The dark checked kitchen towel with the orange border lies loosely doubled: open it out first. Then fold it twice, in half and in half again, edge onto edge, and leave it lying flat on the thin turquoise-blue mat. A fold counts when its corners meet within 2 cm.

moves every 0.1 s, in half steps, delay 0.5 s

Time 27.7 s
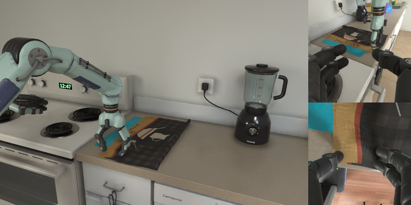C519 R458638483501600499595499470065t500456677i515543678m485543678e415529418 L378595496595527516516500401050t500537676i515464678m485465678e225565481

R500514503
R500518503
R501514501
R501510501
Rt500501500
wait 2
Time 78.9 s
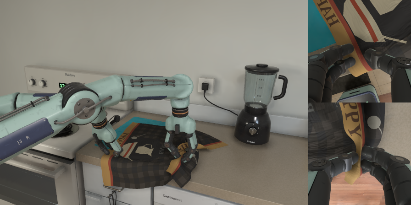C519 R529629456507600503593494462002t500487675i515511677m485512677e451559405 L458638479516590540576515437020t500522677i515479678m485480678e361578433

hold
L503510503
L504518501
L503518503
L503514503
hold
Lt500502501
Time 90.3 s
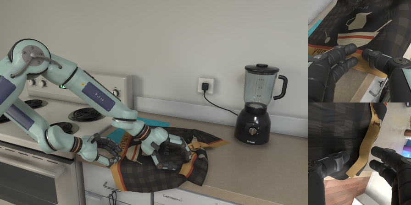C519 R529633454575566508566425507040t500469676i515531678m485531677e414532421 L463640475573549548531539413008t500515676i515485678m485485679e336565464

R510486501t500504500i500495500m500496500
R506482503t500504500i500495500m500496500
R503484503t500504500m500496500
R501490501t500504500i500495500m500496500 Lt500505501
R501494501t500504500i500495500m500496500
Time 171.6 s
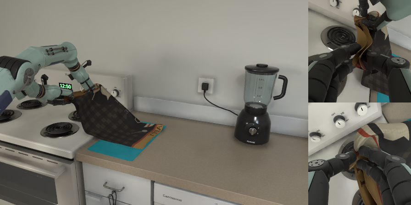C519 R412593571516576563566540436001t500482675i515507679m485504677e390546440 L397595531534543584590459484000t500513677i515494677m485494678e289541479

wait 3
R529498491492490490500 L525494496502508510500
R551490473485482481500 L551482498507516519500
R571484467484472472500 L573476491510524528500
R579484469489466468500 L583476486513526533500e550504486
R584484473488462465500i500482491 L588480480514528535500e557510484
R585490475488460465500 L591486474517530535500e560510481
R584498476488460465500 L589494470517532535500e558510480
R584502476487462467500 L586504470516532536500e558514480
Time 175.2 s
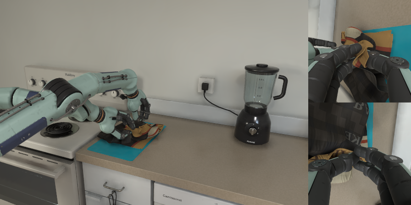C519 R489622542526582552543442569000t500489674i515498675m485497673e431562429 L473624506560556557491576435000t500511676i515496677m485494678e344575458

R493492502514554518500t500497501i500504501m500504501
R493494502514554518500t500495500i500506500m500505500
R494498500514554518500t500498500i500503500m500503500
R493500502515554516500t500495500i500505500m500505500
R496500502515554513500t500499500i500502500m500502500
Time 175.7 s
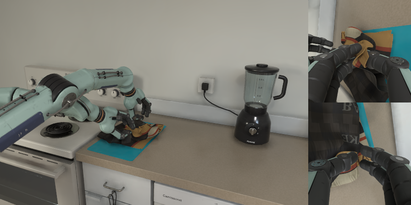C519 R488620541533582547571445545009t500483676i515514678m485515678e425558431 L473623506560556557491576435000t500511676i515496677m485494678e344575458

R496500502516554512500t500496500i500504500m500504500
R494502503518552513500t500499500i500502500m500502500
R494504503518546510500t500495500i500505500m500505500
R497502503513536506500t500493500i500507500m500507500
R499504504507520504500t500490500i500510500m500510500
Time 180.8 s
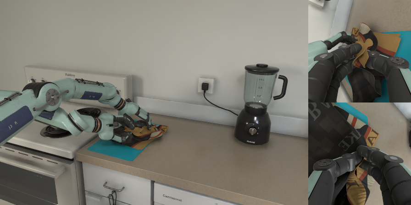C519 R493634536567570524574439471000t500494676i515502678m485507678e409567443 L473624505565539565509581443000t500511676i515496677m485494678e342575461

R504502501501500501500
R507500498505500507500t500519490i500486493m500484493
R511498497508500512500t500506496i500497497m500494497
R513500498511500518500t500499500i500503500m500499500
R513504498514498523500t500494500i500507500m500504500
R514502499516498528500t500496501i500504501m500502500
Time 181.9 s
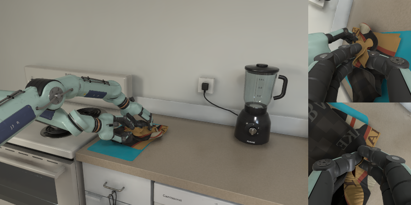C519 R495633535557576531582453466000t500491676i515507678m485509678e417562437 L473624505565539565509581443000t500511676i515496677m485494678e342575461

R513510495516498528500t500497500i500502500m500501500
R511510497514498523500t500493500i500505500m500505500
R510514498511498521500t500490500i500507500m500507500
R506518500t500486500i500510500m500511500
R503522503t500484500i500511500m500515500
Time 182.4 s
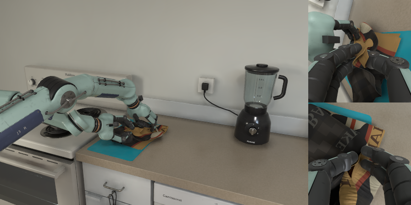C519 R497634534536582544591481462005t500485677i515512678m485513678e430561428 L473624505565539565509581443000t500511676i515496677m485494678e342575461

R499520504t500486500i500509500m500515500
Rt500490500m500512500
R503508503500500500500t500496500
Rt500506499i500493498m500496500
Rt500518496i500485496m500486497
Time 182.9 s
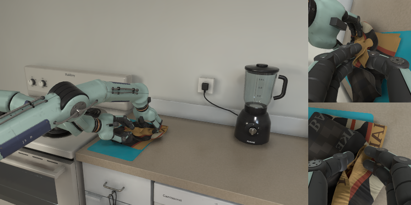C519 R499635533522582553593500462025t500474676i515522678m485521678e437564424 L473624505565539565509581443000t500511676i515496677m485494678e342575461

Rt500526493i500480494m500479495
Rt500521493i500484495m500482495
Rt500511498i500491498m500489498
Rt500500502i500498501m500497501
Rt500496504i500501503m500500503
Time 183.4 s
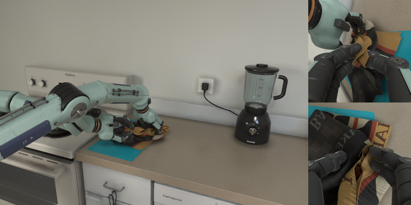C519 R499637533522582553593500462044t500463676i515527678m485532677e437565424 L473624505565539565509581443000t500511676i515496677m485494678e342575461

Rt500495503i500502502m500501502
Rt500495503i500502502m500501502
Rm500502502
Rt500497502i500502502
hold
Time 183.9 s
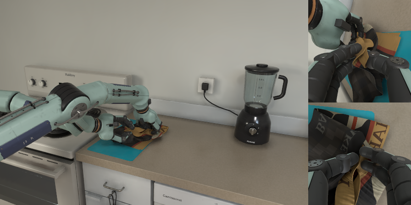C519 R499637533522582553593500462003t500486672i515509674m485513674e438565424 L473624505565539565509581443000t500511676i515496677m485494678e342575461

Rt500498501m500502501
R507504504500500506500t500496501i500504501m500506502
R513504504503498511500t500499501i500505501m500505502
R514504502505498510500t500497501i500510501m500509502
R513504501503500506500t500501500i500506500m500505501
R510506501502500504500t500497500i500507500m500510501
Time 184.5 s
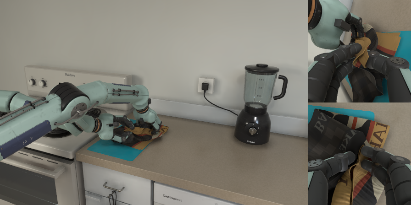C519 R499637533522582552593500462011t500479676i515512677m485513676e437565424 L473624505565539565509581443000t500511676i515496677m485494678e342575461

R510506501t500501500i500502500m500507501
R510506501500500503500t500498500i500503500m500509501
R510506501t500501500i500499500m500503501
R510506501t500505499i500495499m500498500
R510506501t500512496i500490497m500492498
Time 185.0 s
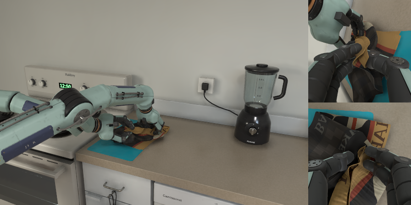C519 R500636533516582555593507463020t500477677i515521678m485519677e440569423 L473624505565539565509581443000t500511676i515496677m485494678e342575461

R509504502t500519492i500485494m500487496
R509504502500500497500t500521491i500483494m500484495
R509504502498500496500m500486495
R506502503497500494500i500491497
R506504503497500494500t500511495i500491497m500488496
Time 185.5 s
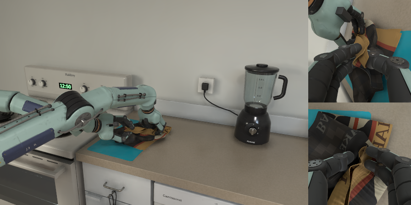C519 R502637532515582555592508463018t500479676i515520678m485520677e441571423 L473624505565539565509581443000t500511676i515496677m485494678e342575461

R507502504498500493500t500512495i500491497
R509502502498500493500i500491497
R506502503497500494500t500513494i500490496m500488495
Rt500512495m500487496
R504504504i500492497
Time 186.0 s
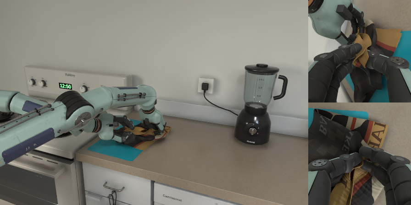C519 R504637531518582554593504463000t500492671i515508674m485511675e440570423 L473624505565539565509581443000t500511676i515496677m485494678e342575461

R504504504t500512494m500487495
Rt500513493i500490496m500486494
hold
Rt500514493
hold
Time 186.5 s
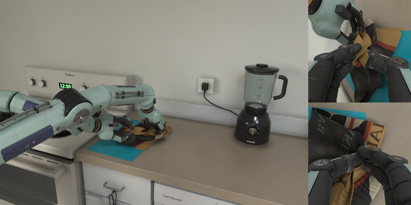C519 R504636531521582553593500463000t500495672i515505674m485509676e439569424 L473624505565539565509581443000t500511676i515496677m485494678e342575461

R502498504m500486494 L501500501499500499500
R497486506i500490496 L500496503497498497500
R495470509m500485494 L496488504496496496500
R489458512 L493480505494492495500
R484444515501500499500t500514493 L489470506490488491500
R475434518503500497500t500515493i500489495 L486458506487486485500
R470426521503500497500m500485493e484446488 L479446508484482482500
R466422526504500498500t500515492 L474440511481478480500
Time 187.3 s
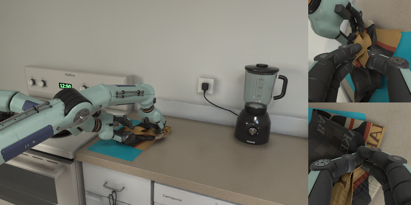C519 R504634531521582553593500463000t500495672i515504675m485509676e439568424 L473623505565539565511581442000t500511676i515496677m485494678e342574461

R465420527506502497500t500515492i500488495m500484493 L470436516480476477500e478466510
R458420529506500497500 L464436516479476476500e472464513
R449422532506500497500 L458434519478476474500e469460513
R445426534504500498500t500516492i500488494 L456436519479476473500e468458511
R440428537504500498500 L452440524479474473500e465460512
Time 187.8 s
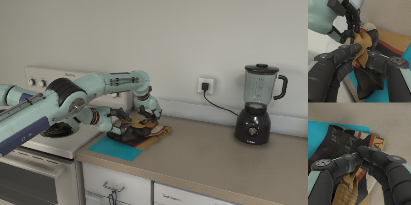C519 R498617535522581554593499463000t500495673i515504675m485509677e435558424 L468612506561539569527571435000t500511676i515496677m485494678e339567462

R437430537504500498500m500484492 L449442524479474473500e462460512
R433432539506500497500t500516491m500483492 L445444525482476473500e460460515
R428438537506500497500i500487494 L440450527483476474500e454462515
R423446541506500497500 L438460530483478474500e450464517
R419452542506500497500 L434468532485478475500e447466517
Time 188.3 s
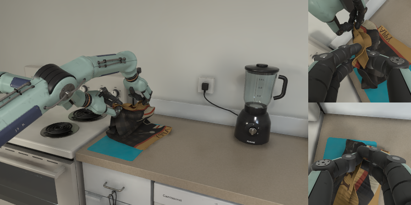C519 R485596542525578558593499462000t500495673i515504676m485509677e426549425 L457594511555539574556548433000t500511676i515496677m485494678e331558466

R416462542506500497500 L434480532486480477500e446470518
R414474541504500496500 L435492530485482478500t500477488e446474518
R417492541 L438506530486484479500e447482520
R423516538499500499500 L442520528489486482500e449490521
R432532536497502500500 L447530525491490486500e454496521
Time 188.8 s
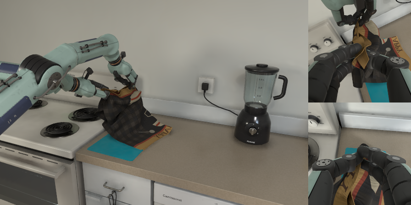C519 R466579551527574562592499462000t500495673i515504676m485509677e414543429 L442581517548539579578521442000t500511676i515496677m485494678e318550470

R446538530496502502500 L457532521494492489500
R461530522 L470526516495494493500
R484516512 L486514509497496497500
R497506506
hold
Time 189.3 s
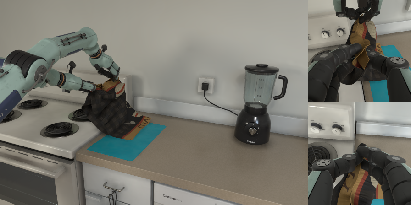C519 R444576560529572563592497462000t500495673i515504676m485508677e402542434 L425581524544539581588499452000t500511676i515496677m485494678e305547476

L500504503500500500500
L500504503
hold
hold
hold
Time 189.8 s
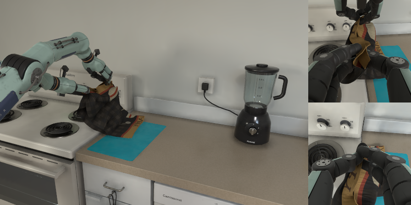C519 R437580563529573561592497461000t500495673i515504676m485508677e399544436 L419584526543539581589493456000t500511676i515496677m485494678e302547478

hold
R502502504499500499500
hold
hold
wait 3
R480504501497500503500 L478504507498498496500
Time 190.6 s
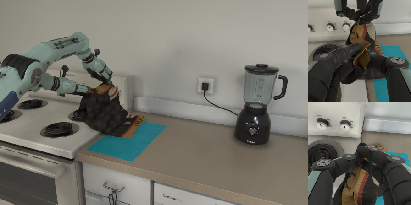C519 R437580563529574561592496461000t500495673i515504676m485508677e399545437 L419584526543539581589493456000t500511676i515496677m485494678e302547478

R459506498493498505500 L451504512495496493500
R442514499492498506500 L427502518494494489500e430482512
R437526505492500506500 L420504519492494488500e420484514
R438538512493500505500 L420512522492494488500e417484511
R440542516494500503500 L419516524494494486500e421486507
R441546517496500504500 L421524525492492485500e422492505
R444548520496498504500 L425528526491492486500e425498505
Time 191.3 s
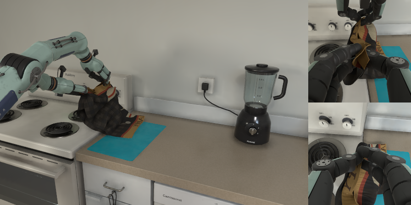C519 R432581562527576559592497462000t500495673i515504676m485509677e396543437 L413584528543539581590490457000t500511676i515496677m485494678e293545479

R447550522 L426534528491492486500e428504505
R446552524499498504500 L428538529492492485500e428508505
R449554524 L428542529492492485500e431512505
R452554524500500503500 L431544529492492485500e431518505
R453556525500500503500 L433548529491494486500e434524505
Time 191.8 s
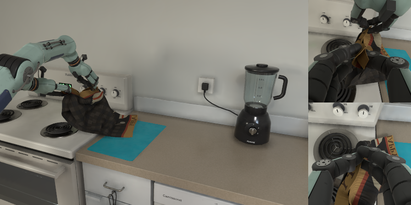C519 R415591565524580556592499462000t500495673i515504676m485508677e389546440 L391587533543538582590475464000t500511676i515496677m485494678e273544482

R452556526503498503500 L436552529491494486500
R455558526503498503500 L438554530492492485500
R457558526503498503500 L441556530492492485500
R457560526504498504500 L442558531492494488500e441544503
R457556526 L443560530492494488500
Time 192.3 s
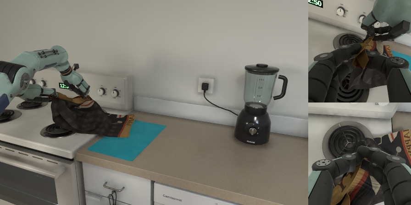C519 R403603569522581555593501463000t500495673i515504676m485508677e384552443 L374596539543538582588462472000t500511676i515496677m485494678e259547484

R463550523503500503500 L450554525494494489500
R470542521503500503500 L460544520495496490500
R484526515 L477526514497498494500
L493512507
hold
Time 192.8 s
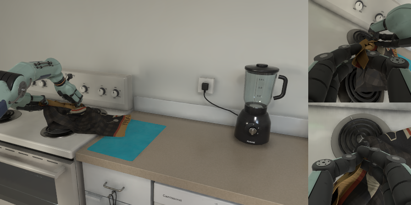C519 R389619575518580558593504464000t500495673i515504676m485508677e377562448 L356611547543539581583448481000t500511676i515496677m485494678e240560486

hold
hold
hold
R506498508503498497500 L518500498505504507500
R511490512503498494500 L536496493511506515500
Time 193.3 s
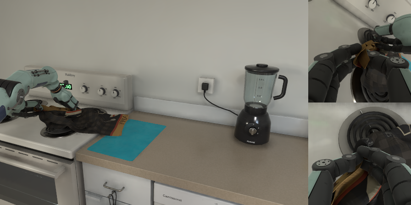C519 R384625578518579559593506464000t500495673i515504676m485508677e375567450 L349618550543539581580443484000t500511676i515496677m485494678e235565486

R515484513504498493500 L552494490515510519500e547486510
R516482515505498491500 L555496490515510522500e550488510
R519480515508498491500 L558496490515512525500e557484509
R520484513505496491500 L562494488517512526500e558482507
R527486511504496493500 L565494488518514527500
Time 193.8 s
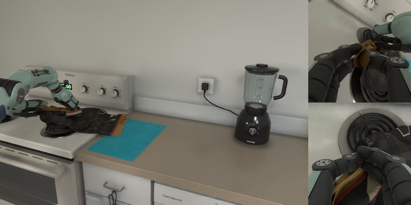C519 R385624579519578560594505465000t500495673i515504676m485508677e375566450 L352617550543538582583448481000t500511676i515496677m485494678e239563486

R530492511503496494500 L563498490517514529500
R532496510500496494500 L562500488518514530500
R531500507500498494500 L563502487518516530500
R531504507498498496500 L565506488517516532500
R533506505500496497500 L563506490517516532500e558488496
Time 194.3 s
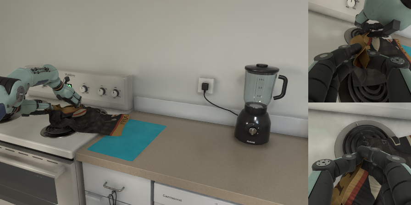C519 R390619581522574564595499468000t500495673i515504676m485508677e376564449 L367615546544535583589471465000t500511676i515496677m485494678e254560489

R534510507500496497500 L563506490517518532500e556490494
R531512507501496496500 L563506490517518532500e556490492
R529516507 L562506491519516533500
R529516507500498497500 L562508494519516533500
R529520507498496496500 L563506495518518530500
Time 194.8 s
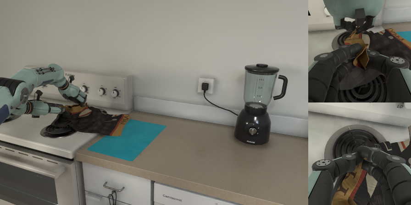C519 R397618582524573564595495470000t500495673i515504676m485508677e379566449 L382615543546534582587500451000t500511676i515496677m485494678e268557489

R526522507500496494500 L562508500518518530500
R529522507501496496500 L561508501520518532500
R529520507 L561508501520518532500e550500486
R527522506503498497500 L561508501518516530500e547502486
R524524509501498496500 L557510503517516529500
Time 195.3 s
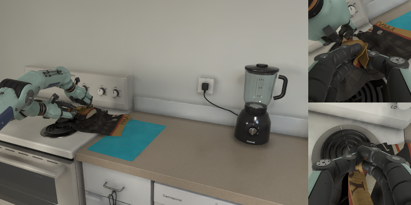C519 R406621582524572565596492473000t500495673i515504676m485508677e384568449 L400616541548534581572537441000t500511676i515496677m485494678e287555486

R523522507500498497500 L551508503515514525500
R519518506500498497500 L544508499514512521500
R510512507 L527506500508508512500
hold
hold
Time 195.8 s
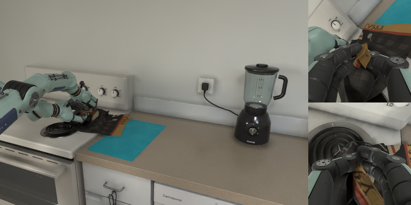C519 R412626582525570567596489476000t500495673i515504676m485508677e388569449 L416617541551534579549564441000t500510676i515496677m485494678e301556482

L501504499
hold
hold
hold
hold
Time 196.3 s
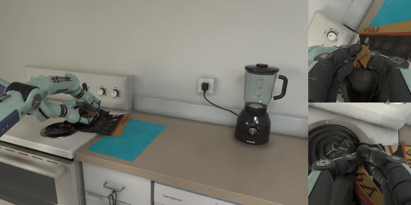C519 R415627582525570567597488477000t500495673i515504676m485508677e389570449 L422618541551534579539573443000t500510676i515496677m485494678e307556480

R501510501 L502508504
R503514494 L502514507
R507516493t500510495i500493496m500489495 L502514507
R510514495t500501500i500501500m500497499
R510512498t500490503i500510502m500506501
R511512499t500492503i500507502m500503501
R510510501t500488503i500508502m500507501
R509506502i500503501m500504501
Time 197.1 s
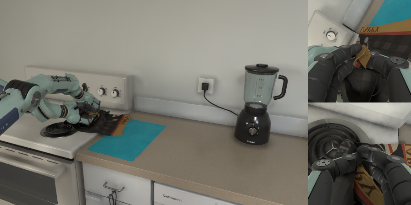C519 R415628581525569568597488477000t500495673i515504676m485508677e389568449 L422619542552534579539573443000t500510676i515496677m485494678e307557481

R510504501t500490501i500505500m500508501
R511500499t500494501i500502500m500505501
R511490497t500493500i500505500m500508500
R508480494i500503500m500505500
R509470490t500495500i500506500
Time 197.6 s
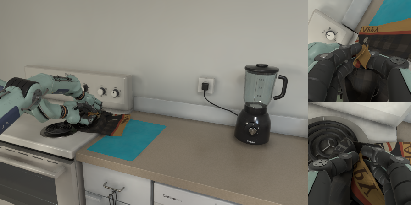C519 R417629580525570567596488477007t500484677i515513678m485514678e391565448 L422620542552534578539572443000t500510676i515496677m485494678e307557481

R513464485499500501500t500501500i500504500m500501500
R523460483495504506500t500499500i500506500m500503500
R532462483492510509500t500498499i500505500m500504499
R536466487491512510500i500504500m500503500
R532474491491512510500t500499500m500502500
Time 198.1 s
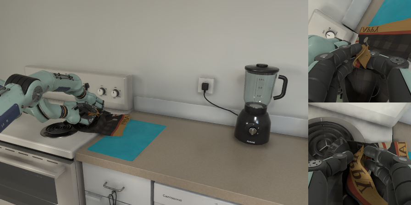C519 R419625578525570567596488477022t500475677i515518678m485521678e392562446 L422620542552534578539572443000t500510676i515496677m485494678e307557481

R521486495493508507500
hold
hold
hold
hold
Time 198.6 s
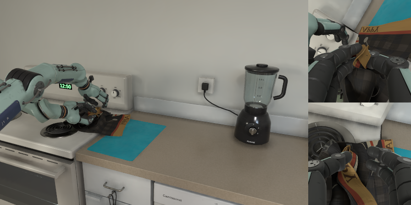C519 R427615573525575561595493470030t500473676i515525678m485525678e396558444 L422620542552534578539572443000t500510676i515496677m485494678e307557481

hold
L501504501
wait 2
R526510486490496496500t500501500i500499500m500499500 L501504501
R552518466481494491500t500506498i500496499m500496499
R575524450474492487500t500502500i500498500m500498500
R582528442471490487500t500504500i500496500m500496500
R579534439473490489500t500503500i500496500m500496500
